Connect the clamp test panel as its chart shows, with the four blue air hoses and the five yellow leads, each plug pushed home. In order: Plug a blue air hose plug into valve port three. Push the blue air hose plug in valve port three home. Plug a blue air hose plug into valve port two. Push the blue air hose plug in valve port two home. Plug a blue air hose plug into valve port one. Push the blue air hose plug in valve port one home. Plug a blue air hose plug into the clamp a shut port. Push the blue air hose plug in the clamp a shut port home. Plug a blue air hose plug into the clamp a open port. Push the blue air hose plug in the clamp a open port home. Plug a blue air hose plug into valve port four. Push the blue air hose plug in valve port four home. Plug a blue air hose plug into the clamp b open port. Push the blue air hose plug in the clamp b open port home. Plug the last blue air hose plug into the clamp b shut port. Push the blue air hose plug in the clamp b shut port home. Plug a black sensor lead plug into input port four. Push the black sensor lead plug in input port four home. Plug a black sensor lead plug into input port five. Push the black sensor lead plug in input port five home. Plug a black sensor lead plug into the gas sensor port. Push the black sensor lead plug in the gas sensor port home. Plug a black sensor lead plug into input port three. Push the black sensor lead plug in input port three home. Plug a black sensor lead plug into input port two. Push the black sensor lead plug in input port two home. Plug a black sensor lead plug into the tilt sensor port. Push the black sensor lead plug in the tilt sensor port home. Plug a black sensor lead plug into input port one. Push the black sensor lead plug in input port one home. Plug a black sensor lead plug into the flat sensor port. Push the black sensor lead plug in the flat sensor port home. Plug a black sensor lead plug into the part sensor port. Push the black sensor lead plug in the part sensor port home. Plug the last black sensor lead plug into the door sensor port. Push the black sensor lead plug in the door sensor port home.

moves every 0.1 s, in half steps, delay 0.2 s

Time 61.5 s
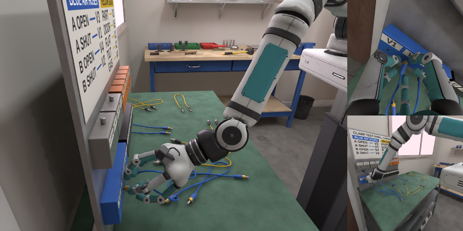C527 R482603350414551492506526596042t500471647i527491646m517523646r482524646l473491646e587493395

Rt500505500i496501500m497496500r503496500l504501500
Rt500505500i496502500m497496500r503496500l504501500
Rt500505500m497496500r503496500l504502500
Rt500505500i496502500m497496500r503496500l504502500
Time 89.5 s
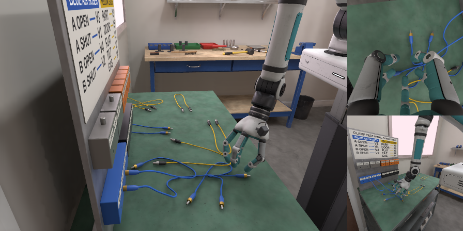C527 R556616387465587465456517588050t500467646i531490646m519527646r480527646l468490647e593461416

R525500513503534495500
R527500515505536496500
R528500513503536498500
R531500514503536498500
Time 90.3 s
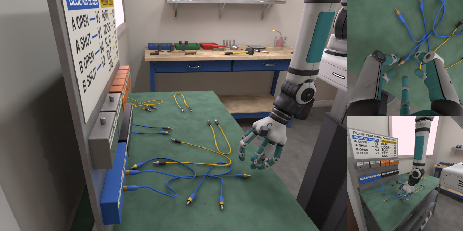C527 R568617393458590491508514599050t500467646i531490646m519527646r480527646l468490647e602459406

hold
hold
hold
hold
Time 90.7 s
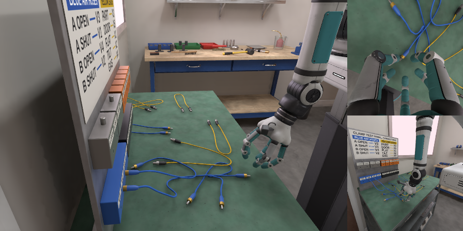C527 R570617395458591496518513597050t500467646i531490646m519527646r480527646l468490647e603459404

hold
R478520497498510501500
R452540494498520501500
R449544494500520500500
R461538495500514500500
R476532498500508500500
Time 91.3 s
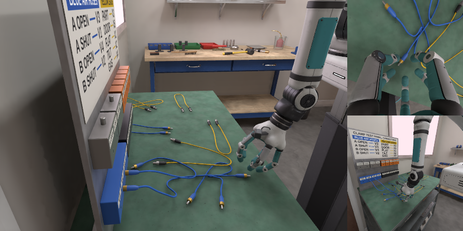C527 R565622394458591498525513596050t500467646i531490646m519527646r480527646l468490647e600464402

R486526501t500501500i499500500m499499500r501499500l502500500
R493516501t500505500i496501500m497496500r503496500l506501500
R500506500t500508500i492502500m495493500r505494500l509503500
R500506500t500510500i490503500m494491500r505492500l510503500
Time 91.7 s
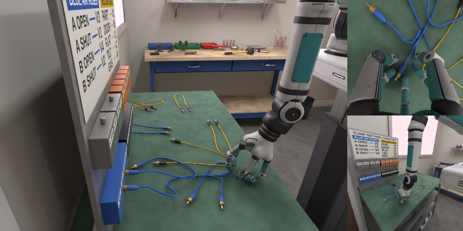C527 R558630393458591502532513594050t500467646i531490646m519527646r480527646l468490647e595472400

Rt500511500i489504500m493490500r506491500l511504500
R498504501t500511500i489504500m493490500r505491501l511504500
Rt500510500i489504500m494491500r505491501l509504500
Rt500505500i495502500m497495500r499500501l498501500
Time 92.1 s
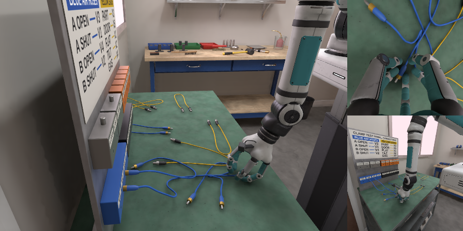C527 R558631393458591502532513594030t500478647i522493647m513518647r487520646l479493647e594473400

Rt500501500i498500499m499498499r499498499l502503499
Rt500504497i493502495m495493495r504491495l510506494
R501498502t500511493i484505489m490486489r510483490l519509489
R501482502t500518488i476508481m485479481r515475481l527512480
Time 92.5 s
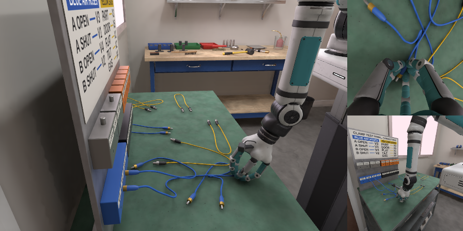C527 R558631393458591502532513594015t500486647i514496647m508511647r490517647l483492647e594473400

R502462503t500520485i472509476m483476476r516471475l531515473
R502456503
R502462503t500518486m484477476r515473475l530516473
R501476502t500516488i476508480m486479479r513475478l528515476
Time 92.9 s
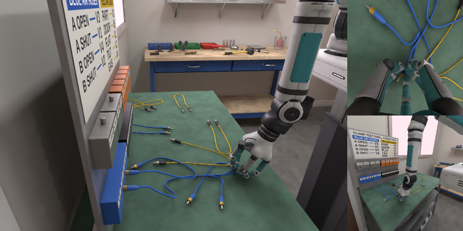C527 R558628393458591502532513594004t500491643i508497642m504506643r495513644l489492645e595470401

Ri475508479m486479478r514475477l528515475
Rt500517487i474508478m485478477r514474476l529515473
hold
hold
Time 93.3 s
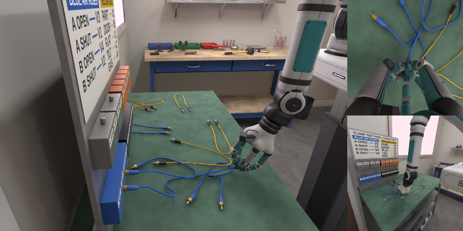C527 R558622393458591501532513594003t500492642i508497642m503506642r496512644l490492645e598465403

R484500512500484500500
R464500523500468500500
R458500528498464501500
R463500527498464501500
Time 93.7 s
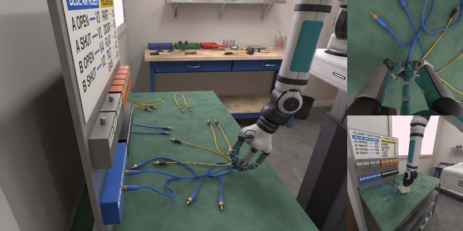C527 R556623394458591498524513596003t500492642i508497642m503506642r496512644l490492645e597465404

R466500524498462501500
R468498520501462502500
R471498518501464502500
R471498518500464500500
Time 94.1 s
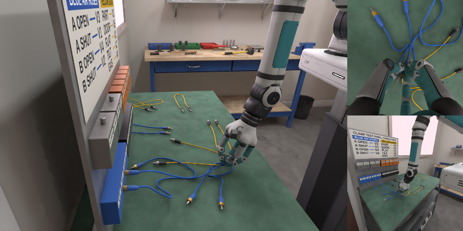C527 R547623399460591486496513599003t500492642i508497642m503506642r496512644l490492645e590466415

R472498519497462500500
R475500520498462501500
R476500518500464500500
R475500517500464500500
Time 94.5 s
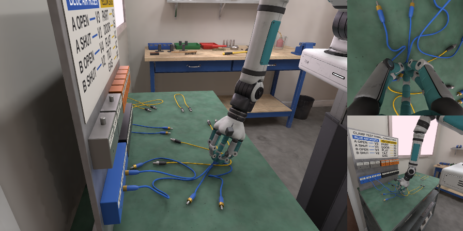C527 R540623403465590476469513594003t500492642i508497642m503506642r496512644l490492645e585467424

R475500517500464500500
R476502518500466500500
R478502520500466500500
R476502521500464500500
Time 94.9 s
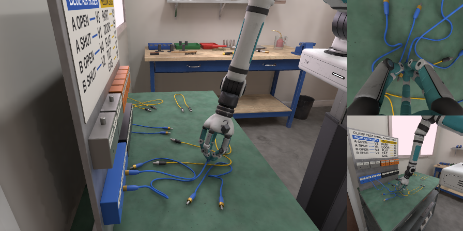C527 R535624406473591468445513583003t500492642i508497642m503506642r496512644l490492645e582469431

R476502524500462500500
R478504527500462500500
R478506530498462501500
R477510533498462501500
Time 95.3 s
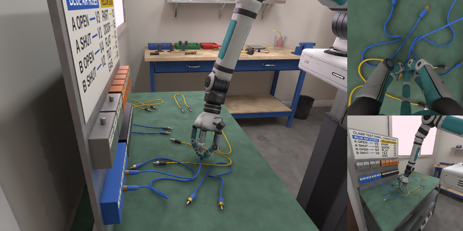C527 R530625409481591462427513568003t500492642i508497642m503506642r496512644l490492645e579473438

R484514538500464500500
R491518540500466500500
R498518540500476500500
R503516533501488502500r514474477l529515474
